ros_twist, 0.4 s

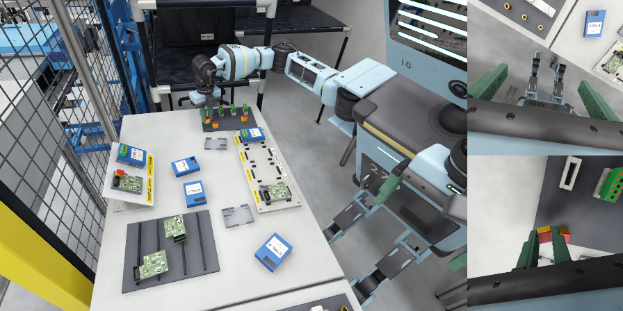R 388 -624 50, 0 0 -100, -99 -12 0, 20. L 354 92 297, 0 0 -100, 0 -100 0, 110. Base. Camera 699 112 624, -37 -61 -70, -87 49 3

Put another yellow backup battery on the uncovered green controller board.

right_twist: {linear: {x: -0.007, y: 0.193, z: 0.037}, angular: {x: 0.01, y: 0.00, z: -0.22}}
right_gripper: {position: 0.011}
left_twist: {linear: {x: 0.000, y: 0.000, z: 0.000}, angular: {x: 0.00, y: 0.00, z: 0.00}}
left_gripper: {position: 0.110}
cmd_vel: {linear: {x: 0.000, y: 0.000}, angular: {z: 0.000}}
